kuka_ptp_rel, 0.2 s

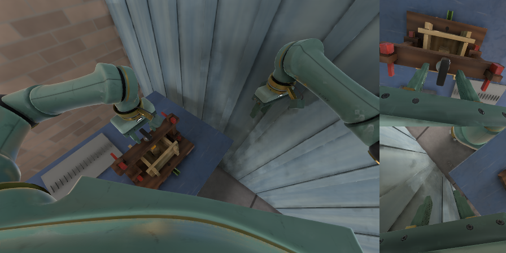R joints 69 38 -60 101 123 -135 72, 473 -199 232, 0 0 -100, -57 82 0, 45. L joints 63 53 -63 140 127 -132 -172, 310 202 229, 1 1 -100, -85 53 0, 55. Torso joints 389. Base. Camera 118 12 612, 54 9 -84, 17 -99 0

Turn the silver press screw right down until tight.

L: PTP_REL {A1 -0.55, A2 0.06, A3 0.51, A4 0.14, A5 -0.46, A6 0.44, A7 -0.45}
L: GRIP(62.4)
